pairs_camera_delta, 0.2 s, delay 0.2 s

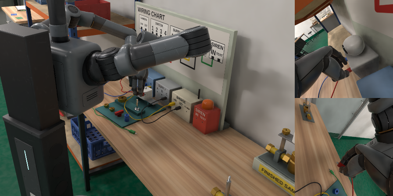R -30 -27 1281, -2 89 45, -36 41 -84, 7, tips 17 35 123, 25 59 124, 6 58 124, -14 43 56. L -112 -165 1796, 10 85 52, 57 38 -73, 19, tips 17 -29 123, 25 -65 125, 6 -64 124, -13 -41 59. Base. Camera 747, 2 -89 -45

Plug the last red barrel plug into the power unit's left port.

R: position x=+0 y=+0 z=-2 rotation rx=-0.1 ry=+3.9 rz=+2.0 grip=-7 thumb thumb_x=+3 thumb_y=+24 thumb_z=-10 index index_x=-1 index_y=-12 index_z=-4 middle middle_x=+0 middle_y=-11 middle_z=-5 ring ring_x=+0 ring_y=+0 ring_z=+0 | L: position x=-9 y=-32 z=-61 rotation rx=-1.8 ry=+5.8 rz=+6.0 grip=+11 thumb thumb_x=+0 thumb_y=+7 thumb_z=+0 index index_x=+1 index_y=-6 index_z=+0 middle middle_x=+0 middle_y=-7 middle_z=+0 ring ring_x=+0 ring_y=+1 ring_z=+7 | base forward=+0 left=+0 turn_left=+0.0
